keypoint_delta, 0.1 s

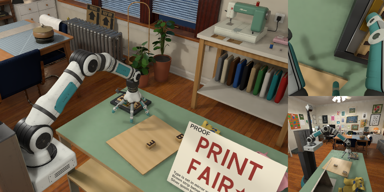R -54 1007 1339, -1 100 2, 96 0 28, 158, tips 0 -119 127, 89 -26 146, 69 95 129, -57 78 143, -110 -36 130. Base. Camera 1044, 1 56 83, 100 -1 0

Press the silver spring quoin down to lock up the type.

R499485501501502498502500498t500500500i499500500m500500500r500500500l499500499 B500500500
